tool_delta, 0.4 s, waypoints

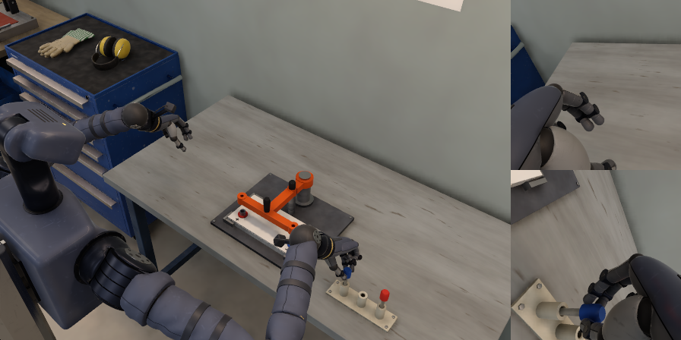R 220 1069 816, 38 89 -24, 54 0 84, 15, tips 15 31 124, 24 60 126, 7 62 125, -10 40 63, -21 40 57. L -239 988 1268, 45 89 -6, -13 0 -99, 42, tips 15 -18 124, 23 -75 125, 6 -76 125, -10 -40 66, -21 -39 60. Base. Camera 1172, -1 66 75, 100 1 0

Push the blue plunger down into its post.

R494500489500500500485t502516495i498491497m499492497r500500495l500501497 L500500500t500501500i500500500m499500500r500500499l501500500 B500500500
